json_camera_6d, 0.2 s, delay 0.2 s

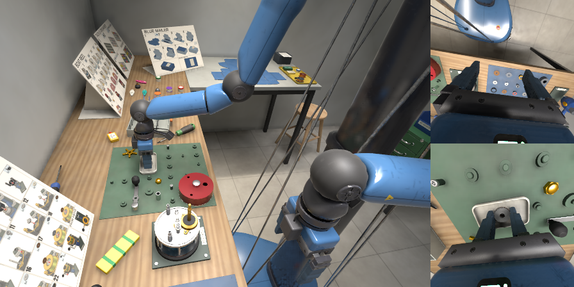R -259 70 898, -9 79 61, 21 62 -76, 34. L 159 221 480, -9 79 61, 21 61 -76, 94. Base. Camera 645, 9 -79 -61
{"right": {"position": [-0.259, 0.070, 0.898], "rotation": [0.973, -0.058, 0.224, 0.212, 0.615, -0.760], "gripper": 0.034}, "left": {"position": [0.159, 0.221, 0.480], "rotation": [0.974, -0.056, 0.218, 0.206, 0.614, -0.762], "gripper": 0.094}, "base": [0.000, 0.000, 0.000]}

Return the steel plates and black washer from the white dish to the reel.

{"right": {"position": [-0.254, 0.035, 0.871], "rotation": [0.973, -0.058, 0.224, 0.212, 0.615, -0.760], "gripper": 0.031}, "left": {"position": [0.159, 0.222, 0.480], "rotation": [0.974, -0.056, 0.218, 0.206, 0.614, -0.762], "gripper": 0.094}, "base": [0.000, 0.000, 0.000]}
